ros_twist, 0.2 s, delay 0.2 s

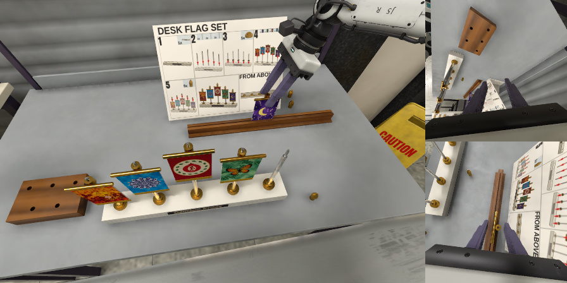R 571 -260 127, 1 34 -94, 100 -4 0, 46. L 462 411 263, 42 -53 -74, 78 62 0, 51. Base. Head -10 55. Camera 141 -12 551, 56 -10 -82, -17 -99 0

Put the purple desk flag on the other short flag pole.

right_twist: {linear: {x: 0.000, y: 0.000, z: 0.000}, angular: {x: 0.00, y: 0.00, z: 0.00}}
right_gripper: {position: 0.006}
left_twist: {linear: {x: 0.000, y: 0.000, z: 0.000}, angular: {x: 0.00, y: 0.00, z: 0.00}}
left_gripper: {position: 0.051}
cmd_vel: {linear: {x: 0.000, y: 0.000}, angular: {z: 0.00}}
head: {pan: 0.00, tilt: 0.00}
